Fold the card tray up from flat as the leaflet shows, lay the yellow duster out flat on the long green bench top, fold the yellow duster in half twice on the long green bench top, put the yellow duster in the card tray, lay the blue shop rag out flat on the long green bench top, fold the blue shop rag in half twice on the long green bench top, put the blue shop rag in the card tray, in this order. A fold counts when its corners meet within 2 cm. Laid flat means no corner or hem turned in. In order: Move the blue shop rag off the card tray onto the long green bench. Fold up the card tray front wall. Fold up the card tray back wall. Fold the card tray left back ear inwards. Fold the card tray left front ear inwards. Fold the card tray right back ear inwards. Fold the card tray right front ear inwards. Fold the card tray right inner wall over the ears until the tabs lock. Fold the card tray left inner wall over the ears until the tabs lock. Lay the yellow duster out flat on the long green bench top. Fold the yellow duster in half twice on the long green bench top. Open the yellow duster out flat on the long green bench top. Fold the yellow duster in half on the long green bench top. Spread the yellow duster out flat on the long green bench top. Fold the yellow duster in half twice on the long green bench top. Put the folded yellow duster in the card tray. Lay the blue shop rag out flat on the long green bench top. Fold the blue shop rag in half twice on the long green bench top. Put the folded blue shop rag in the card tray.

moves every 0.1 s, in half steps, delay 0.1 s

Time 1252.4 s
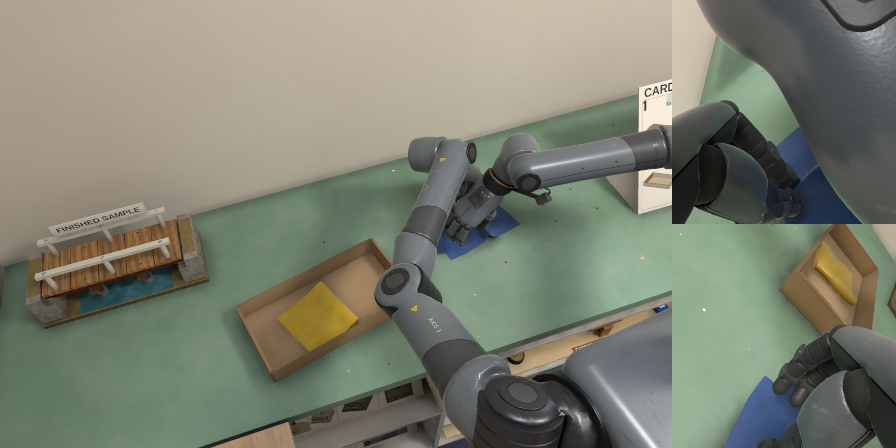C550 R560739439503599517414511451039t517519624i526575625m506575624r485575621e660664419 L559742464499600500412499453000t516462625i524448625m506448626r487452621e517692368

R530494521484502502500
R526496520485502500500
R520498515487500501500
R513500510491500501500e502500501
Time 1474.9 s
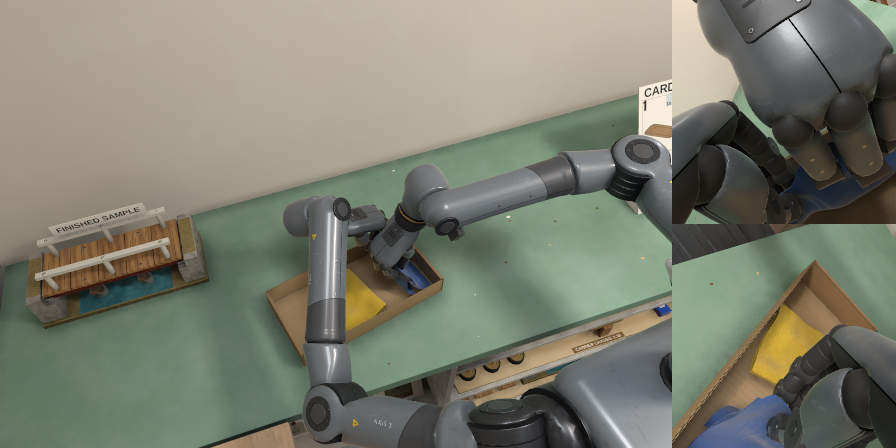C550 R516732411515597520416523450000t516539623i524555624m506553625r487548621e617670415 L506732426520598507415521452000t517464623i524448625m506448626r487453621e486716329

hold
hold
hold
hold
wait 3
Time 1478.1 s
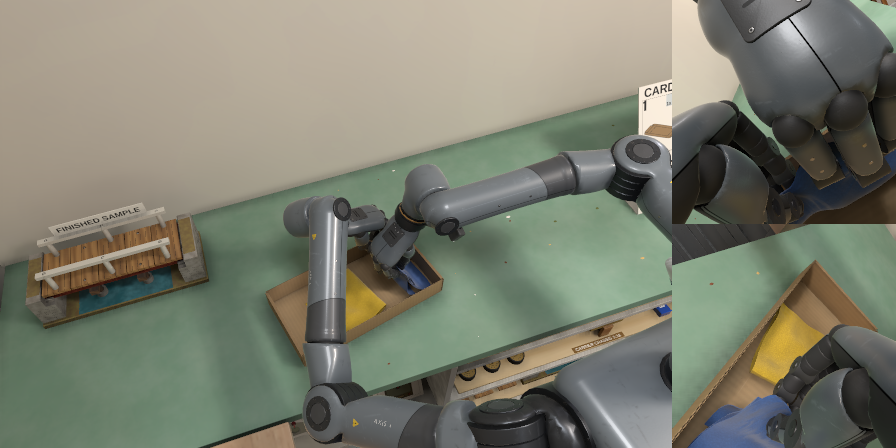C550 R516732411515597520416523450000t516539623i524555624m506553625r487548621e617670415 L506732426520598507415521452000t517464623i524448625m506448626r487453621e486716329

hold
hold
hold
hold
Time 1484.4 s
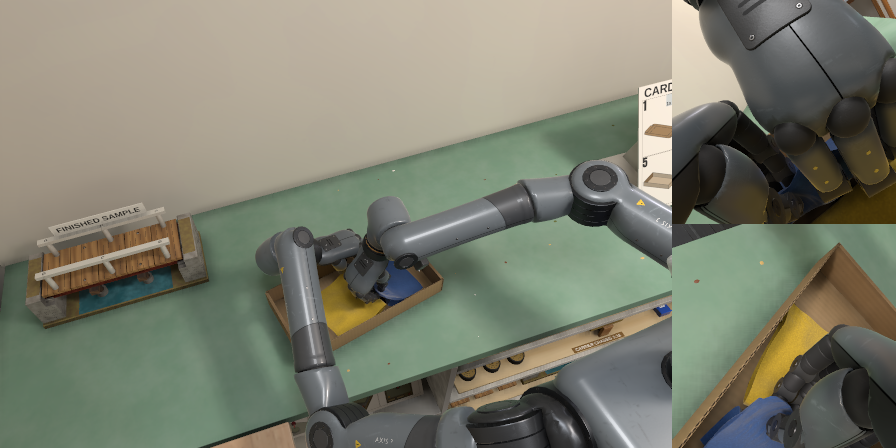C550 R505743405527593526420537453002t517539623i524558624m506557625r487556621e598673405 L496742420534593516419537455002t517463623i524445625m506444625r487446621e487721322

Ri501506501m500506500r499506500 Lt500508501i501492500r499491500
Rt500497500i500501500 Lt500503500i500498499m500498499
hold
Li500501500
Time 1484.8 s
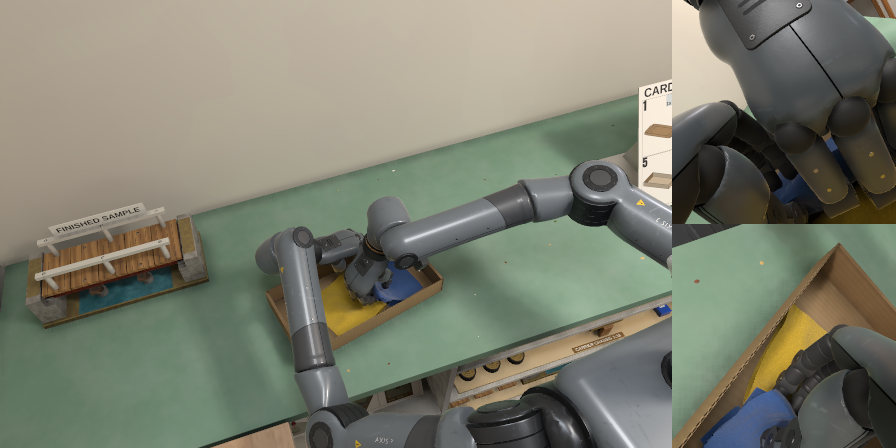C550 R505743405527593526420537453020t517528624i525565625m506565625r486565621e598673405 L496742420534593516419537455021t517472623i525434625m506435625r486435621e487721322

hold
hold
hold
R496492498 L498492499e497508503
R495484496 L494484498
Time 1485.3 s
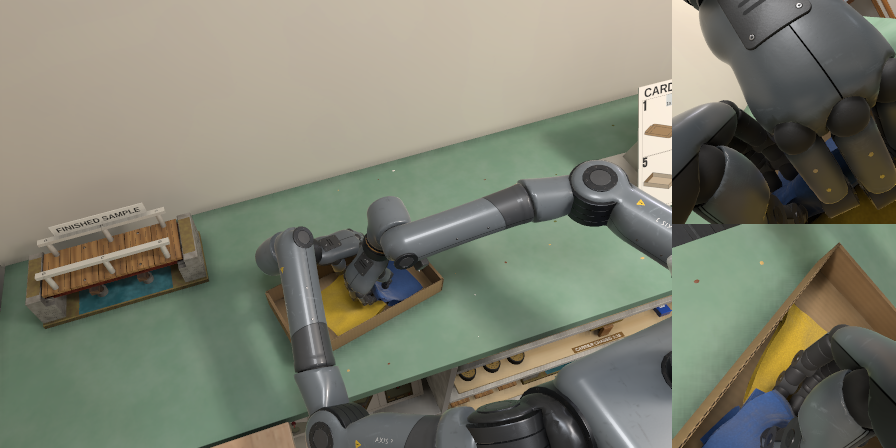C550 R505742405527593526420537453020t517529624i525565625m506565625r486565621e598673405 L496742420534593516419537455020t517472623i525435625m506435624r486435621e487721322

R494474493 L491476496501500498500
R492466494502500501500 L489468495
R492466492 L490468494499500502500
R494464493498500504500 L492466494496500505500
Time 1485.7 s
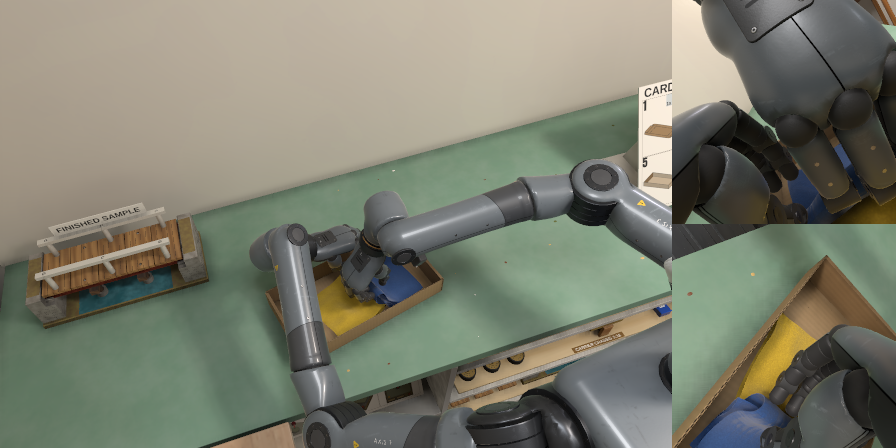C550 R503736403527593527420537453020t517529624i525565625m506565625r486565621e598672404 L494737419534593516419538455020t517472623i525435625m506435624r486435621e485720322

R497464497494500508500 L496466498494500510500
R499464502493500512500 L502464501492500514500
R504466502492500514500 L504468502492500514500
R504470502492500514500 L504470502493500512500
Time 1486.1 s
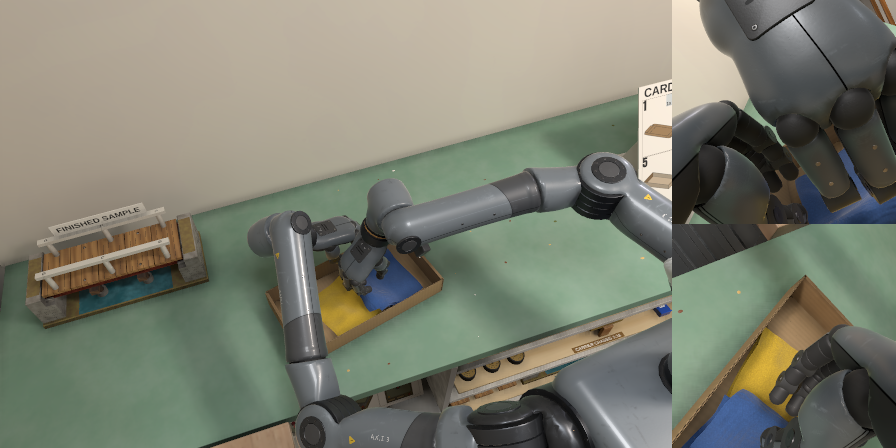C550 R503729403520595523418530452020t517529624i525565625m506565625r486565621e600670406 L493729418527596511416529453020t517472623i525435625m506435624r486435621e483716323

R504478502494500510500e522492514 L502478501494500510500
R502484501495500507500 L502484501495500507500
R500490500 L502492501498500504500
R500498500499500502500 L500496500
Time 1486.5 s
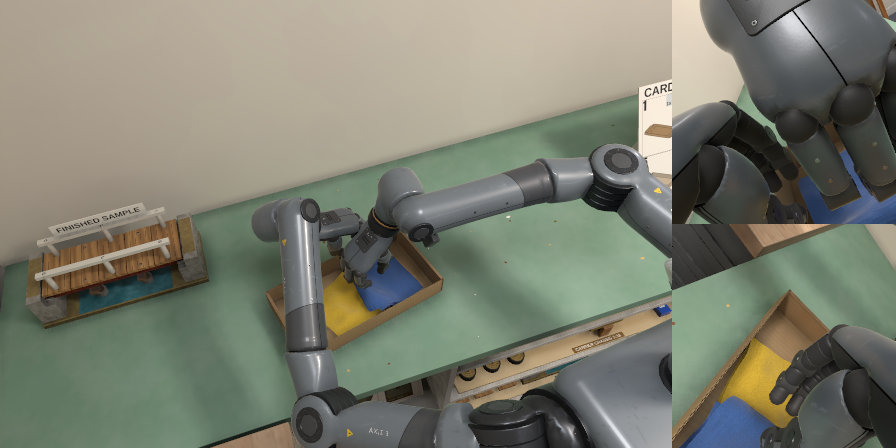C550 R503724403513597519416522450020t517529624i525565625m506565625r486565621e605668409 L493725419520598507415521452020t517472623i525435625m506435624r486435621e482713325

hold
hold
Ri500501500
Rt515506500i501513501m500505502r500501500
Rt539523492i503536498m500528505r499514502
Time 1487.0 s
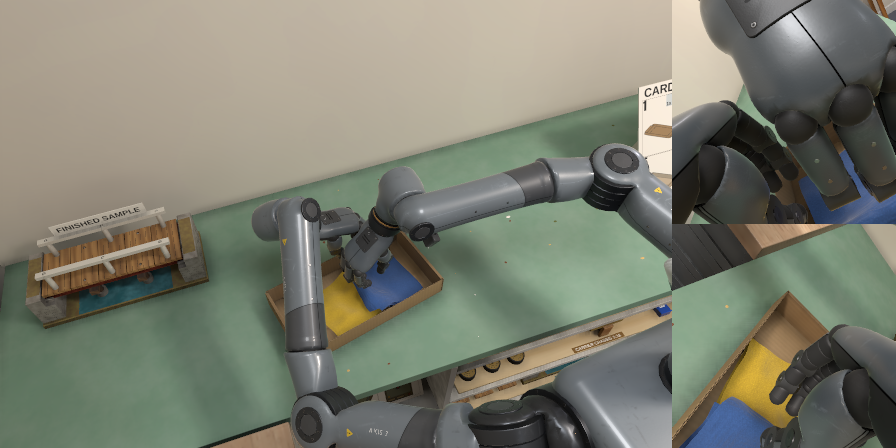C550 R503724403513597519416521450020t517529624i525566625m506565625r486565621e605669409 L493725419520598508415521452020t517472623i525435625m506435624r486435621e482712325

Rt549541477i506559486m500561497r497535502
Rt536554462i506559475m500572481r494561489
Rt504556457i504540477m500559472r494564474
Rt491536471i502519485
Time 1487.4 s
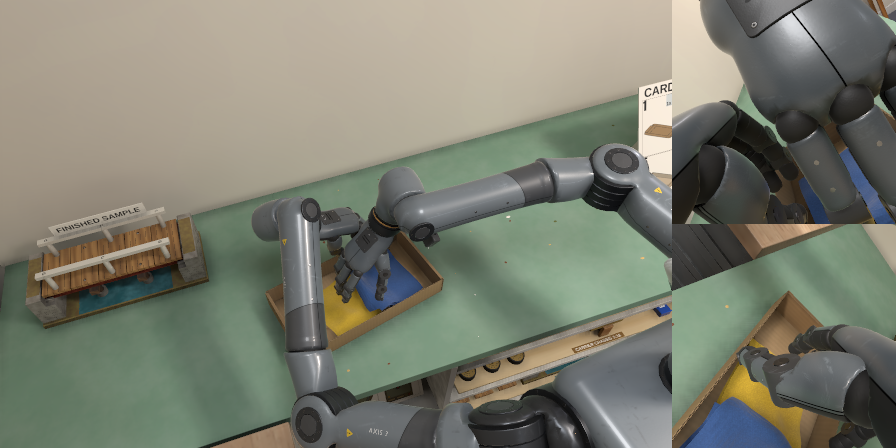C550 R503725403513597519416521450039t572574596i532629609m506632619r481613620e605669409 L493725419520598508415521452020t517472623i525435625m506435624r486435621e482713325

Rt490517488i501505496m500508493r499513491
Rt495501500i499490509m500494505r500501500
Rt496488508i496461525m500454522r502480513
Rt489474512i492428525m500411505r506431513
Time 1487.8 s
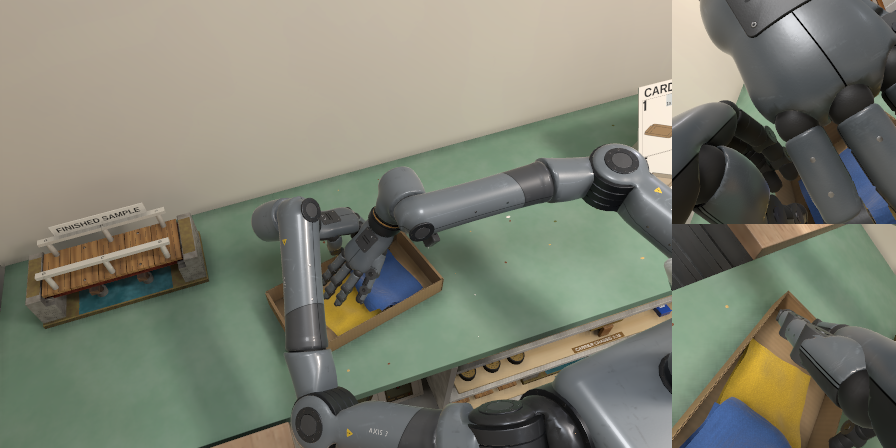C550 R503724403513597519416521450024t561599577i532634606m506646609r479639603e605669409 L493725419520598508415521452020t517472623i525435625m506435624r486435621e482713325

Rt478461509i492421513m500406468r508406481
Rt468457499m500439454r506424455
Rt473467495r502466453
Rt484481496
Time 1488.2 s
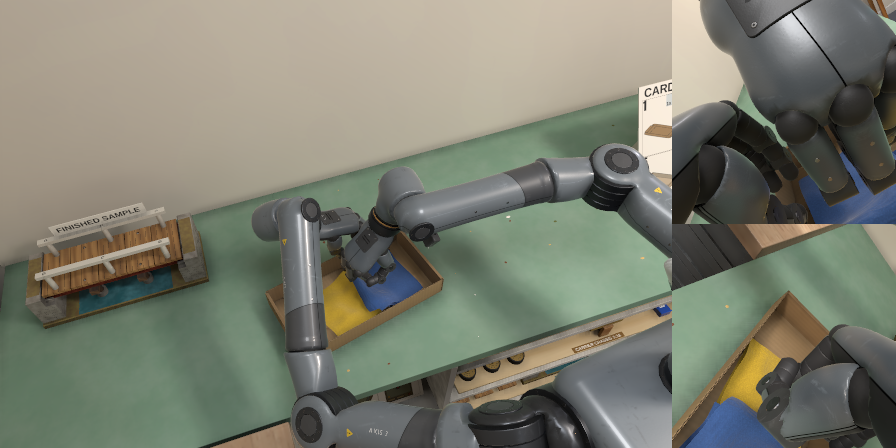C550 R503725403513597519416521450000t536557587i524549625m506545584r487542582e605669409 L493725419520598508415521452020t517472623i525435625m506435624r486435621e482713325

Rt490495494i500502501m500499494r500500492
Rt490497494i501509504m500500495r500501497 Li500499500
Rt490495496 Lt514496501i501487501m500495502r500499500
Rt490497495r500500499 Lt539477493i504463498m500481505r499488502
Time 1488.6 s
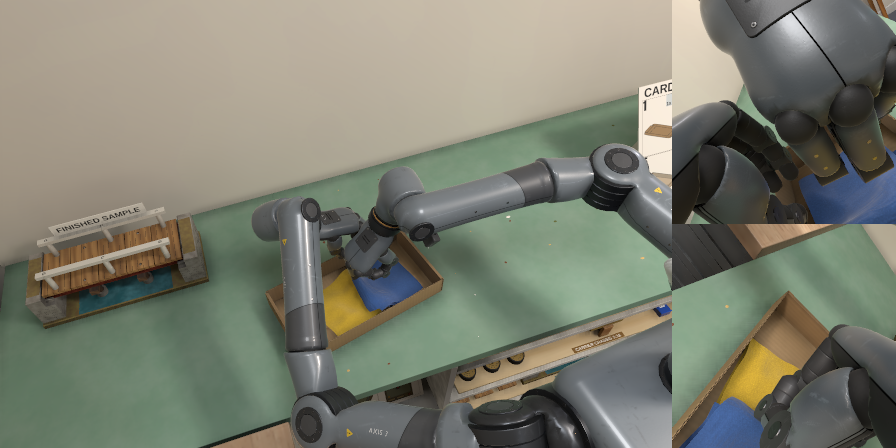C550 R503724403513597519416521450000t535549586i523537619m506544576r487540568e605669409 L493725419520598508415521452020t517472623i525434625m506435624r486435621e482713325

Rt490495496 Lt550458478i506440485m500446500r496458500
Rt490497495 Lt537444462i507439473m500424481r494441490
Rt490497496 Lt504444456i504461477r494437475
Rt490496495 Lt488460468i502484487
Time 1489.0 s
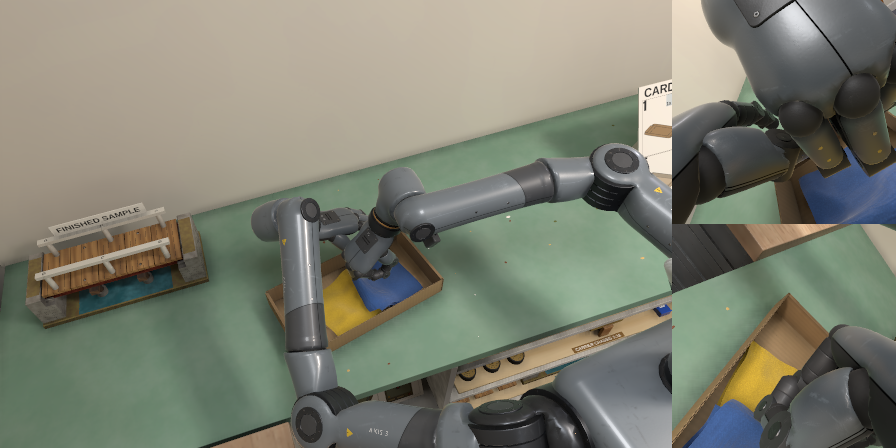C550 R503724402512597520416521450000t535549586i523536619m506544575r487540565e605669409 L493725419520598508415521452039t571426598i532370608m506370620r481386619e482713325

R500502504t490497496 Lt491485488i501495495m500490491r499489492
Rt490497495 Lt496500501i499508508m500502501r500501500
Rt490496496 Lt498515510i496538524m500542518r503525515
Rt490497495 Lt489528512i492571527m500588503r506566512
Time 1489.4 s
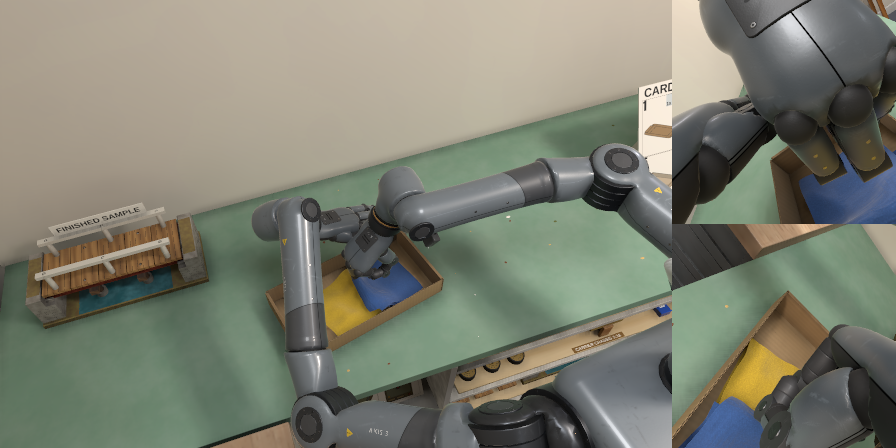C550 R503724403513597519416521450000t535549586i523536619m506544575r487540567e605669409 L493725419520598508415521452024t561401578i532365605m506355609r479363605e482713325

Rt490497496 Lt477540508i492579514m500594467r508591480
Rt490496495 Lt469544498m500560455r506572454
Rt490497496 Lt475533497i498525496r502534455
Rt490497495 Lt486516495i499506498m500503490
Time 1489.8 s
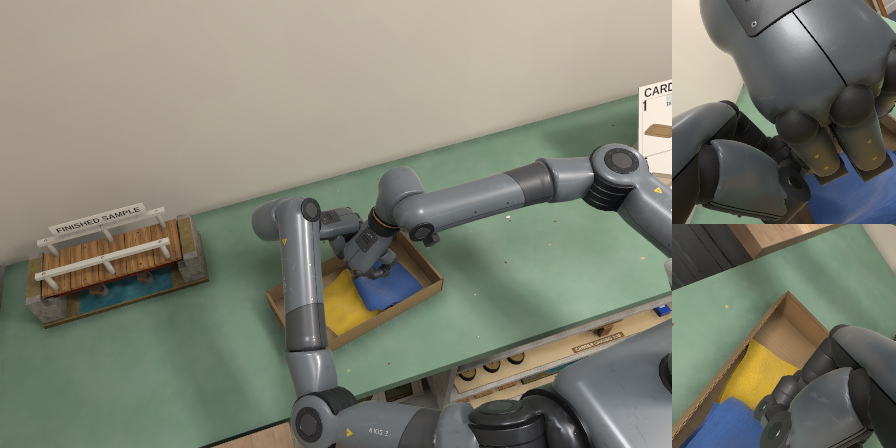C550 R503724403513597519416521450000t535549586i523536619m506544575r487540567e605669409 L493725419520598507415521452000t536444587i524450625m506455584r487458583e482712325

Rt490496496 Lt489506494i500501500m500501494r500501493
R504500502t490497495 L501500498t495502497i500503499m500500495r500500495
R512500507t490497496 L496498490501500498500i500505499m500500496r500499496
R520500515497500501500t490496495 L491496481503500497500t499501499i500502499
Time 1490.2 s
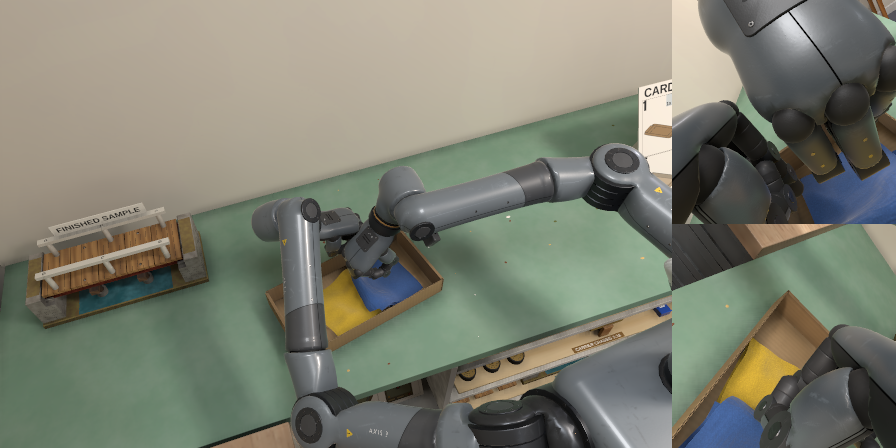C550 R503724403513597519416521450000t535549586i523536619m506544575r487540567e605669409 L493725418520598508415521452000t524456582i524451624m506456576r487460568e482713325

R531498524t490497496 L495498470503500497500
R541496532497500501500t490497495 L503502460502500494500i500501500
R545498534t490497496 L514506460500502494500
R543498537497502501500t490497495 L523508464499502493500i500498501
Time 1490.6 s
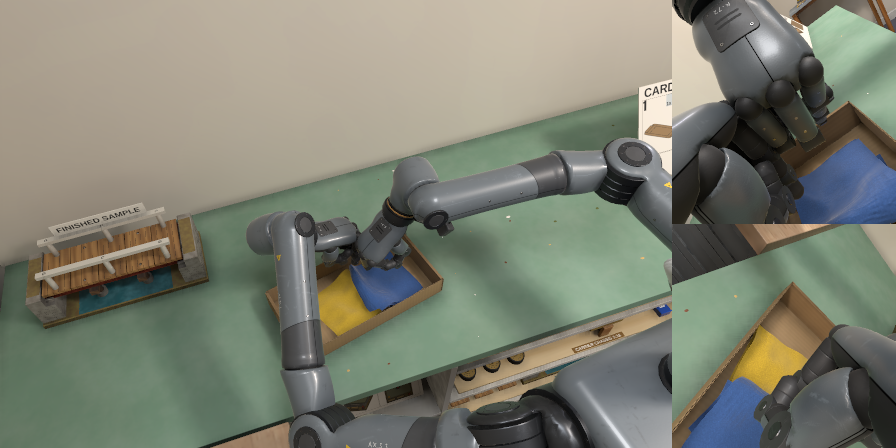C550 R510724408512598518416519449000t535549586i523536619m506544575r487540567e612669413 L492725412523597510416525452000t524456581i523453624m506456575r487460567e481715319

R541498552496504500500t490496496e541500517 L531510463499504493500i500499500
R535502545492504499500t490497495 L535512467500504494500i500500501
R525508543493502497500t490497496 L535514473498502495500
R514512549491502496500t490496495 L534516480498502495500
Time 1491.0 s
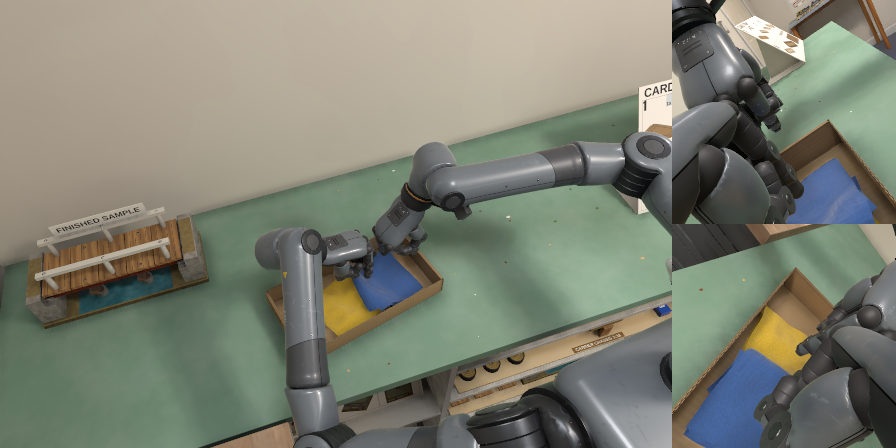C550 R519724417511598516415518450000t535549586i523536619m506544575r487540567e621670417 L499727404528596508416528453000t524456581i524452624m506456575r487460567e482718312

R499520549491502496500t490497496 L535518489498502495500
R490528546493502495500t490497495 L537520494
R488538534495502496500t490497496 L539522501
R489544521496500498500t490496495 L537522505
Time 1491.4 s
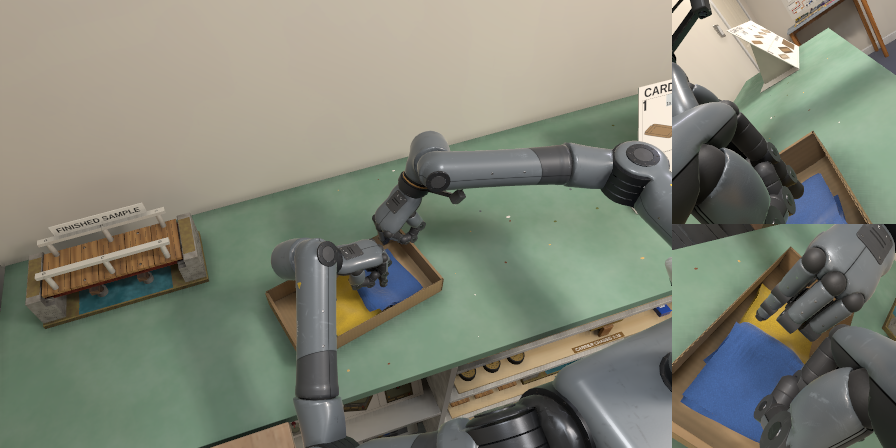C550 R518730427515598510415517450000t535549586i523536619m506544575r487540567e618674416 L507731402531595506417530454000t524456581i524453624m506456575r487460567e484721308

R491546511498500499500t490497496 L534522506
R492542503t490497495e483514493 L530520506501500498500
R494534498t490497496 L524516504
R499524497t490497495 L516510502
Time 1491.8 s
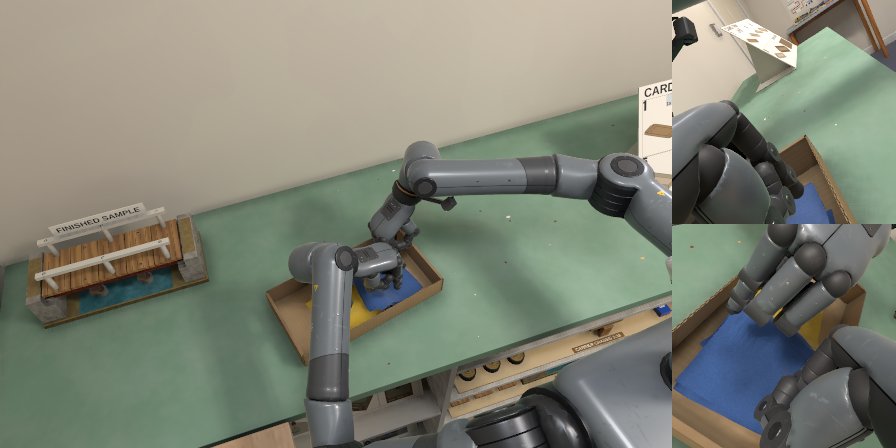C550 R516739429515598508415517450000t535549586i523536619m506544575r487540567e613679414 L514736403532595506417531454000t524456581i524453624m506456575r487460567e486724308

R501514498t490496496 L508506501
Rt490497495
Rt490497496
Rt490497495
Rt490496496
Rt490497495
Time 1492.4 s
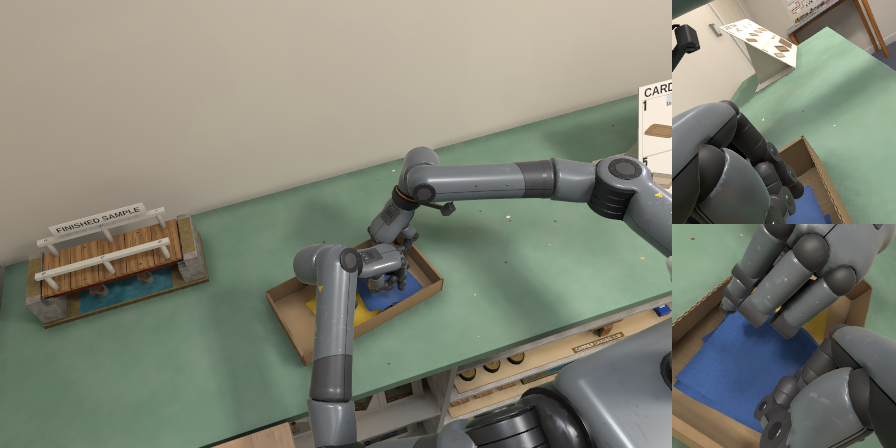C550 R516742429515598508415517450000t535549586i523536619m506544575r487540567e613680414 L516737404532595506417531454000t524456581i524453624m506456575r487460567e486725308

R499502497t490497496 L503502499
R497506497t490497495 L503508499
R496512494t490496496 L505514498
R496516494t490497495 L505520498
R495520491t490497496 L507524499
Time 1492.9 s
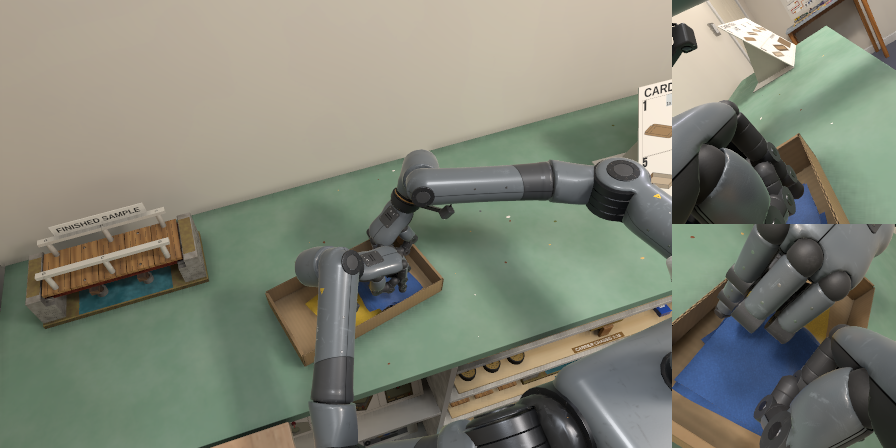C550 R516743428515598508415517450000t535549586i523536619m506544575r487540567e613681413 L516739403532595506417531454000t524456581i524453624m506456575r487460567e487725307

R497520492t490497495 L504524500
R498520495t490496496 L502524501
R497518497t490497495 L500522500
R498516499t490497496 L500520500
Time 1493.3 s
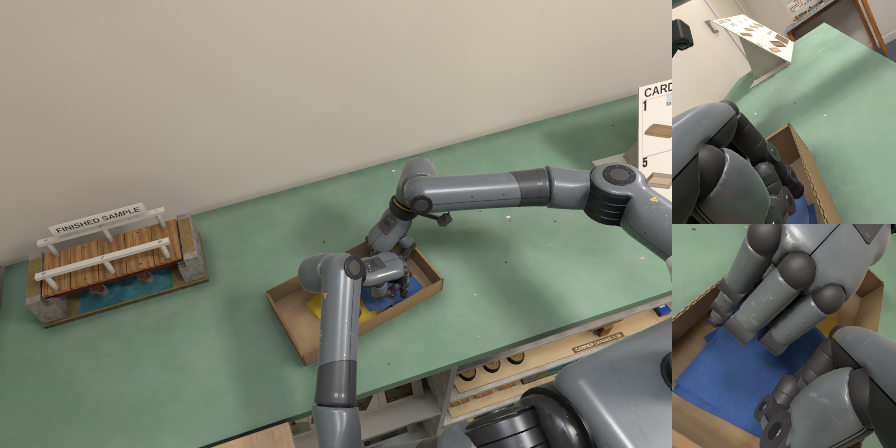C550 R515748427515598508415517450000t535549586i523536619m506544575r487540567e612683413 L517744403532595506417531454000t524456581i524453624m506456575r487460567e488727306

R500512500t490497495 L500514500
R502508501t490496496 L500508500
Rt490497495
Rt490497496
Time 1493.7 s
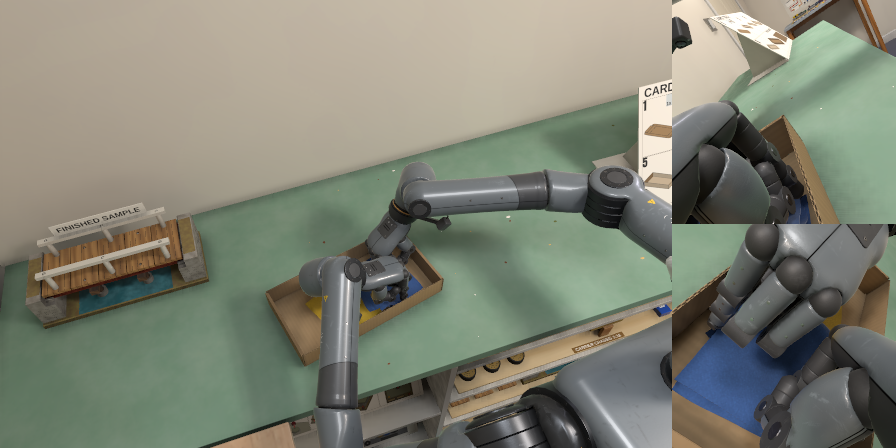C550 R515750427515598508415517450000t535549586i523536619m506544575r487540567e611685412 L517747403532595506417531454000t524456581i524453624m506456575r487460567e489728306

Rt490497495
Rt490496496
R500502500t490497495
R500506500t490497496
R500508500t490498495
R500506500t490496496
R500504500t490497495
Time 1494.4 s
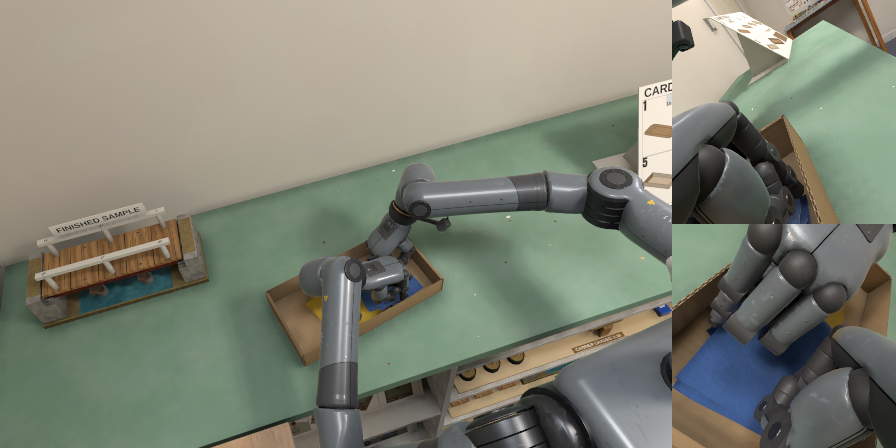C550 R515751427515598508415517450000t535549586i523536619m506544575r487540567e611685412 L517747403532595506417531454000t524456581i524453624m506456575r487460567e489728306

Rt490497496i501513506
Rt490498495i501515506
Rt490497496i501516507
Rt490498495i501517507
Rt490497496i502518507
Rt490497495i502521508
Rt490496496i502522508
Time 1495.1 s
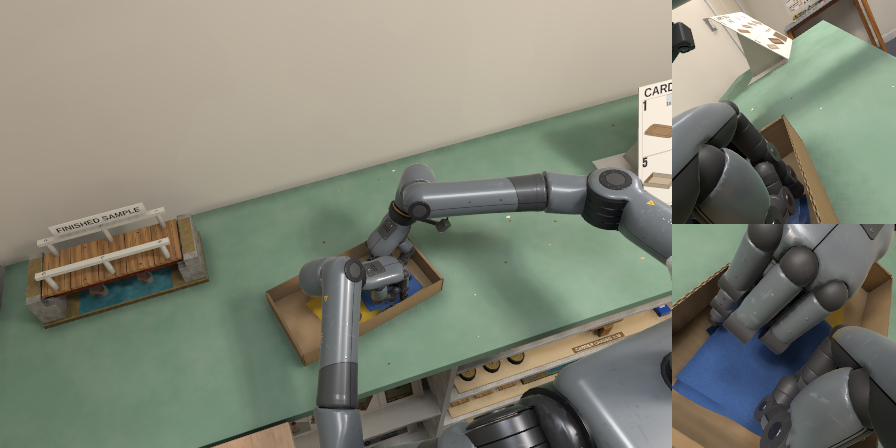C550 R515751427515598508415517450000t535549586i523536619m506544575r487540567e611685412 L517747403532595506417531454000t524456581i524453624m506456575r487460567e489728306

Rt490497495i502522508
Rt490497496i502524508
Rt490496495i502525508 L500504500
Rt490497496i502526509 L500510500
R501504498t490497495i502527508 L499512502
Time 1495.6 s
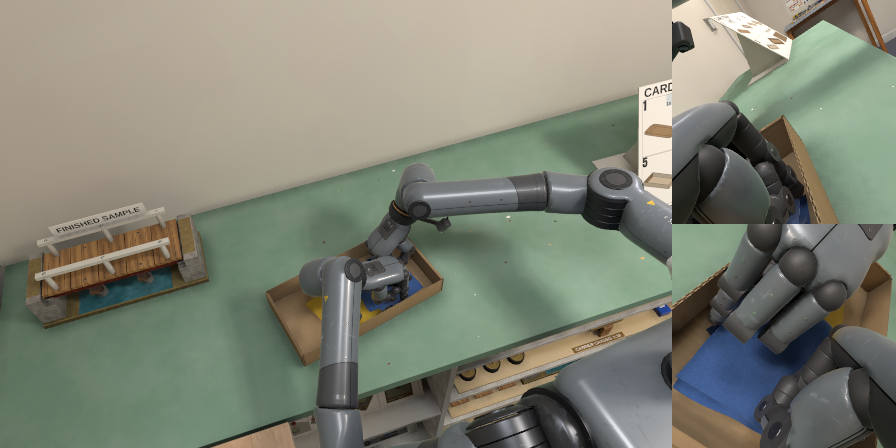C550 R515751427515598508415517450000t535549586i523537620m506544575r487540567e611685412 L517747403531595506417531454000t524456581i524453624m506456575r487460567e489728306

Rt490496496i502528509 L499512502
R500502500t490496495i503530509 L498508504
Rt490495494i503530510 L496502505
Rt490497493i503531509
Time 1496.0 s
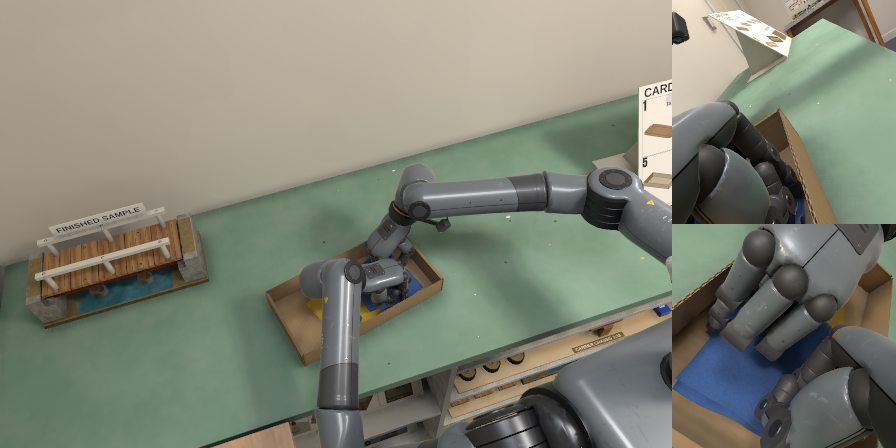C550 R515751427515598508415517450000t535551587i523537619m506544575r487540567e611685412 L517750404532595506417531454000t524456581i524453624m506456575r487460567e489728306

Rt490496495i503531509
Rt490495494i503530508 L499502502
R499506497t490497493
R499504497t490494496
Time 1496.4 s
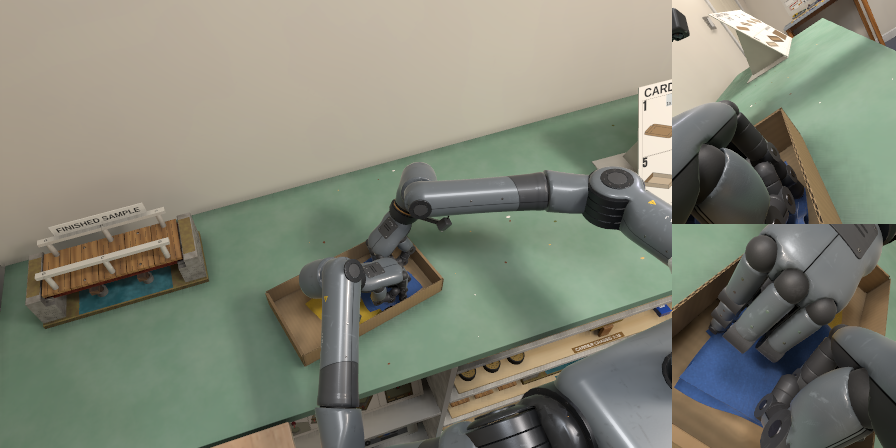C550 R515750427515598508415517450000t535550587i523541621m506544575r487540567e611685412 L517749404531595506417531454000t524456581i524453624m506456575r487460567e489728306

R500502500t490497493
Rt490495494i503530508
Rt490496495i503531508
Rt490495494
Rt490497493i503531508 L498504499
Ri503532508 L500506500
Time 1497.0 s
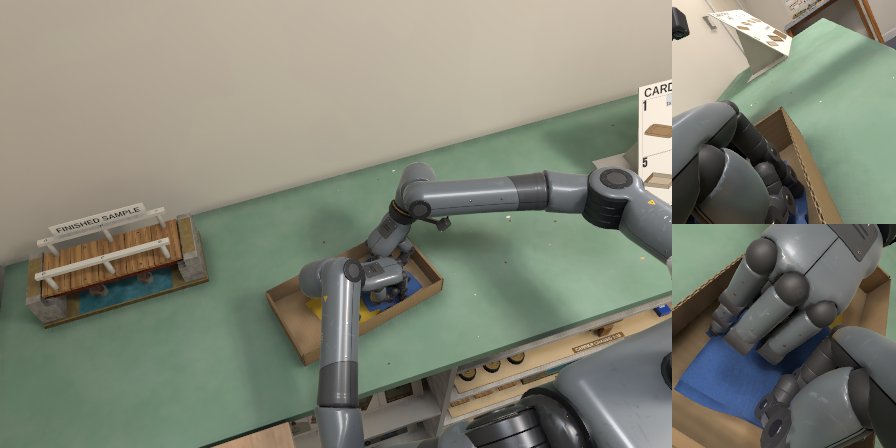C550 R515750427515598508415517450000t535551587i523541621m506544575r487540567e611685412 L517750404532595506417531454000t524456581i524453624m506456575r487460567e489728306

hold
Rt490493496 L500504500
Rt490494494i503532507
Rt490496492i503533508 L502502501
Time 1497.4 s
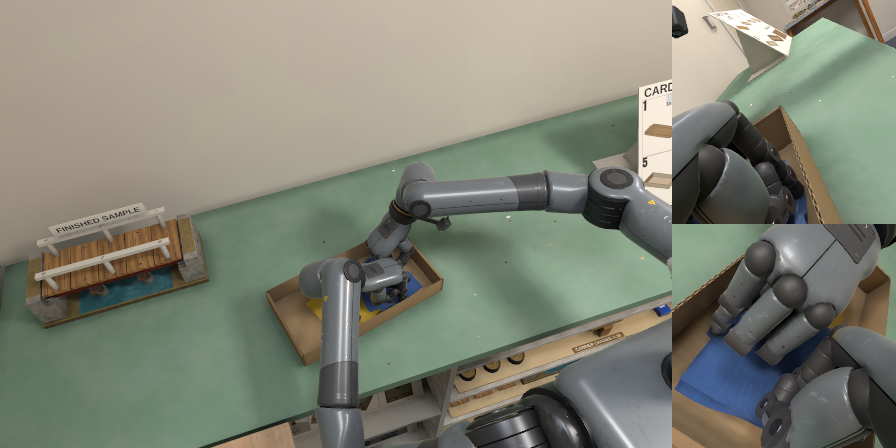C550 R515750427515598508415517450000t535552588i523541621m506544575r487540567e611685412 L517750404532595506417531454000t524456581i523453624m506456575r487460567e489728306

Rt490494494 L505502504i500501500
R500502500 L507502505
Rt489494496i503533507 L508502506
Rt490496493i503533507 L508502506
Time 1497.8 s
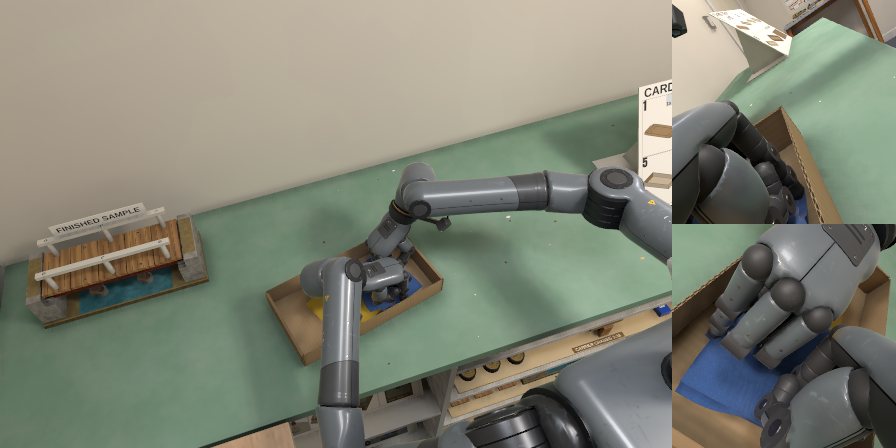C550 R515750427515598508415517450000t535551588i523542622m506544575r487540567e611685412 L517750405531595506417531454000t524456581i523454623m506456575r487460567e490728307

L508502506
R501506498t494497496i503529505 L507502503
R499510497t497497498i502523503 L507502505
R497508497i502518503 L506502507498500499500
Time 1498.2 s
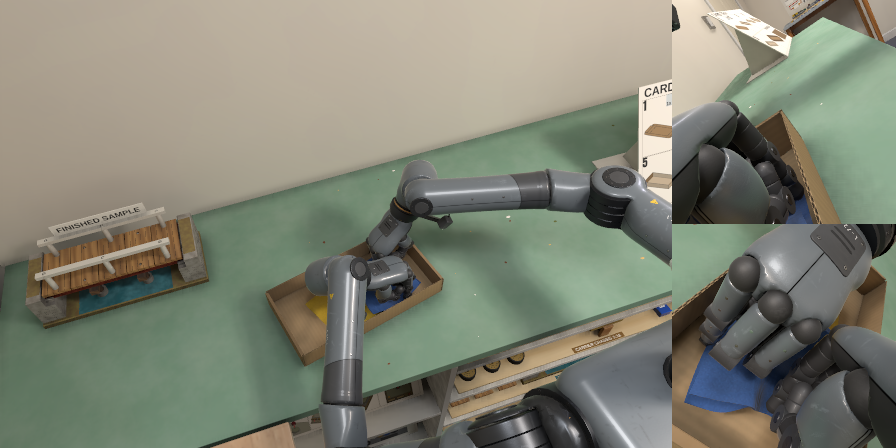C550 R515749427515599508415517450000t525546581i524558626m506544575r487540567e612685412 L520750406531595506417531454000t524456581i523454623m506456575r487460567e490729308

R499508497t499499499i501513502 L506502507
R498506499i501508502
R498506499i500505501 L501502503
R498504499i500501501 L499502502
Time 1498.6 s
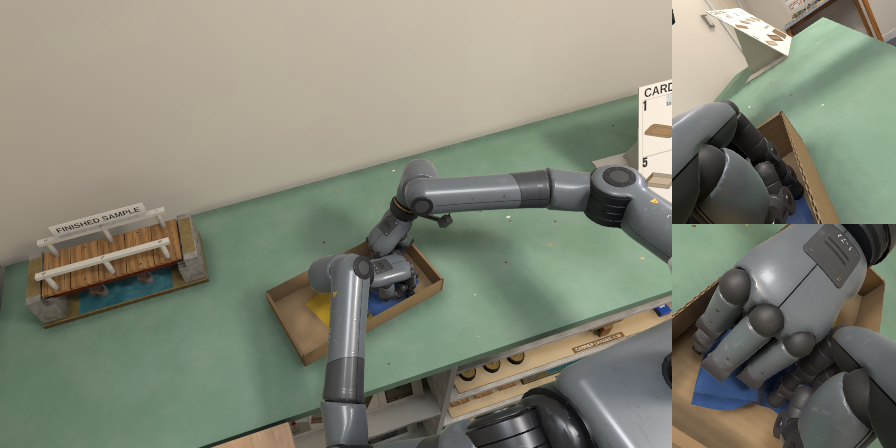C550 R515748427515599508415517450000t523544580i525563627m506544575r487540567e612684412 L521750406532595506417530454000t524456581i523454624m506456575r487460567e490729309

R500502500i500499500
R500502500i500497499
Ri500496499
Ri499494498
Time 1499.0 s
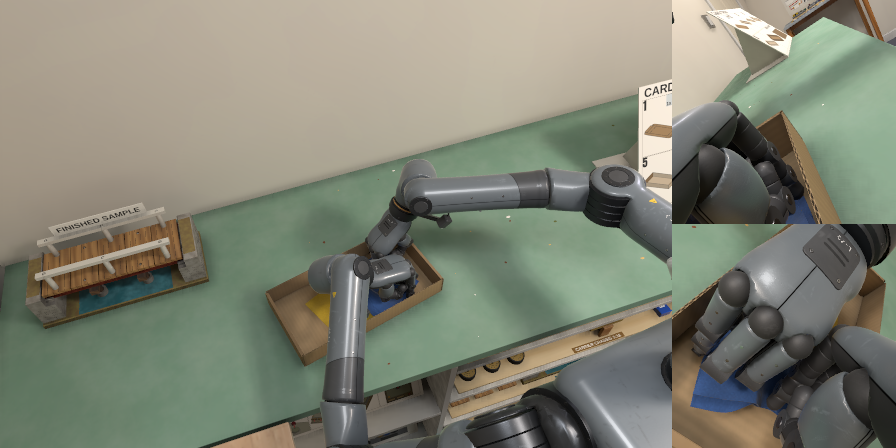C550 R515748427515599508415517450000t524544580i525560627m506544575r487540567e612684412 L521750407532595506417531454000t524456581i523453624m506456575r487460567e490729309

Ri499492498
Ri499491497
R500502500i499494499
Ri500495499
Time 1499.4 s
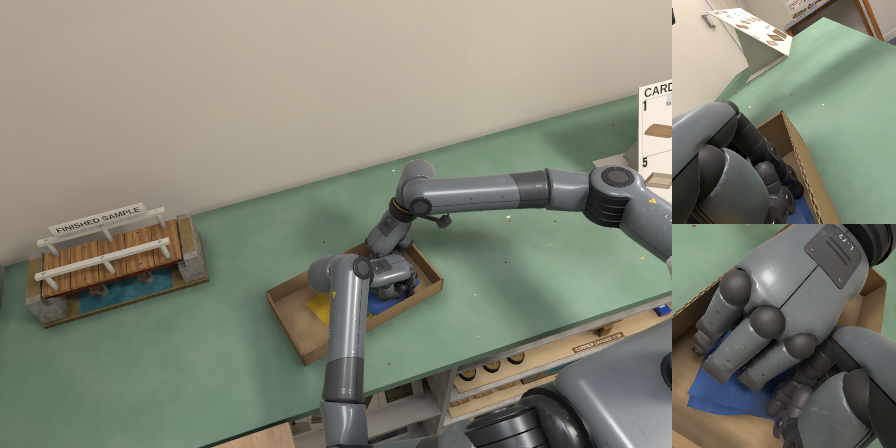C550 R515748427515598508415517450000t524544580i524551625m506544575r487540567e611684412 L521750407532595506417531454000t524456581i523453624m506456575r487460567e490729309

Ri500495499
Ri500498499
R500502500
hold
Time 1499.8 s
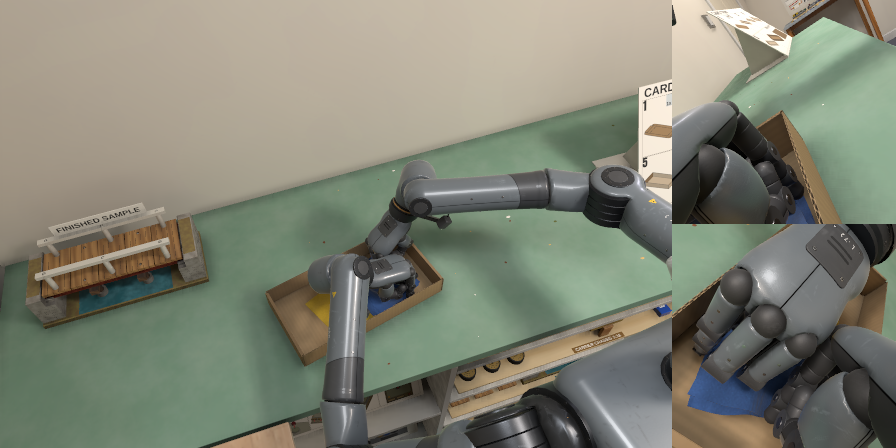C550 R515749427515598508415517450000t524544580i523546623m506544575r487540567e612684412 L521750407532595506417531454000t524456581i523453624m506456575r487460567e490729309

R500502500i500499500
R500502500
R500500500i500499500
R499496502i500501500
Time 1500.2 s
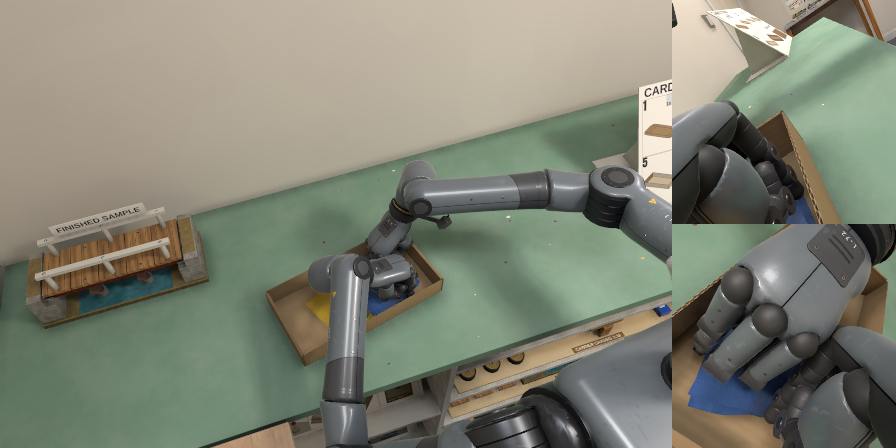C550 R515749426515598508415517450000t524544580i523547624m506544575r487540567e612685412 L521750407532595506417531454000t524456581i523453624m506456575r487460567e490729309

R499492502
R497488501
R497486501
R492488499i500501500
